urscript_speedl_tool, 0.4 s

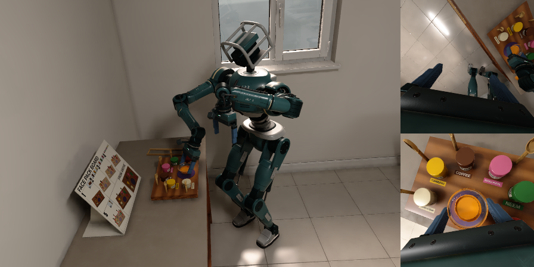R -164 952 1388, -41 88 -23, -49 0 87, 85. L 52 666 1195, 0 100 0, -59 0 81, 110. Base. Camera 1017, -4 47 88, 100 9 0

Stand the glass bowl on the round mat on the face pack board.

speedl(in_tool([0.001, -0.003, 0.008, 0.00, 0.00, 0.00]), a=5) # right
rq_move(80) # right
speedl(in_tool([0.000, 0.000, 0.000, 0.00, 0.00, 0.00]), a=5) # left
rq_move(0) # left
set_base([0.000, 0.000, 0.000])
